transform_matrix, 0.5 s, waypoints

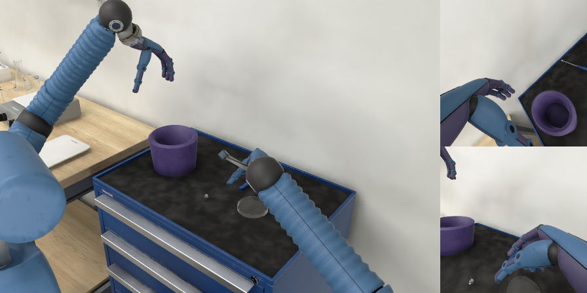R 674 -43 107, 11 66 -74, 96 11 25, 25, tips 16 9 144, 15 62 142, 7 35 80, -9 32 71. L 684 288 293, 0 0 -100, -100 0 0, 116, tips 15 27 139, 23 -111 142, 6 -111 142, -11 -111 137. Camera -131 -636 756, 68 55 -49, 63 -77 0
right matrix: -0.249 0.962 0.112 0.674 0.741 0.115 0.662 -0.043 0.624 0.247 -0.741 0.107; gripper: 0.025; thumb: 0.016 0.009 0.144; index: 0.015 0.062 0.142; middle: 0.007 0.035 0.080; ring: -0.009 0.032 0.071
left matrix: 0.001 -1.000 -0.002 0.684 -1.000 -0.001 -0.001 0.288 0.001 0.002 -1.000 0.293; gripper: 0.116; thumb: 0.015 0.027 0.139; index: 0.023 -0.111 0.142; middle: 0.006 -0.111 0.142; ring: -0.011 -0.111 0.137

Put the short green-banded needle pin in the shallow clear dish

right matrix: -0.271 0.956 0.112 0.663 0.706 0.119 0.698 0.005 0.654 0.268 -0.707 0.049; gripper: 0.003; thumb: 0.015 0.025 0.145; index: 0.016 0.049 0.139; middle: 0.006 0.034 0.079; ring: -0.009 0.032 0.069
left matrix: 0.001 -1.000 -0.001 0.684 -1.000 -0.001 -0.001 0.288 0.001 0.001 -1.000 0.293
